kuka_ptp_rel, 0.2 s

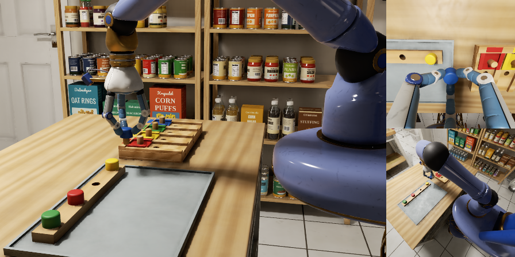R joints -31 49 -49 89 41 62 91, 577 -4 110, 0 0 -100, -50 -87 0, 25, tips 0 -20 145, 18 10 146, -19 10 146. Torso joints 528. Base. Camera 227 916 384, 19 -94 -27, -98 -20 0

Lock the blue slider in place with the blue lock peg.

PTP_REL {A1 5.22, A2 -0.52, A3 0.30, A4 0.59, A5 -0.44, A6 -0.40, A7 -5.14}
GRIP(10.3)
